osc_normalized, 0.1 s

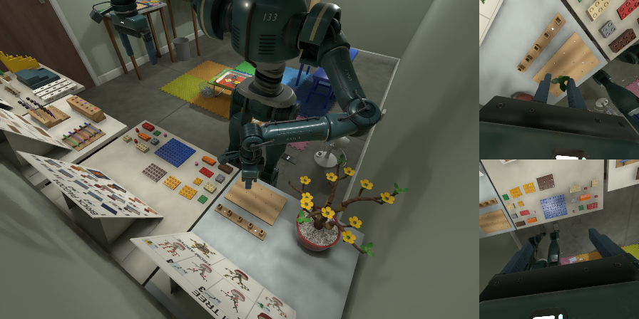R 408 -266 454, 0 0 -100, 0 -100 0, 110. L 463 211 164, 1 0 -100, -85 -52 -1, 31. Base. Camera 839 421 779, -54 -36 -76, -56 83 1

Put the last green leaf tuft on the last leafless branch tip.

[0.000, 0.000, 0.000, 0.000, 0.000, 0.000, -1.00, -0.029, 0.083, 0.144, 0.005, 0.003, -0.041, 0.51, 0.000, 0.000, 0.000]
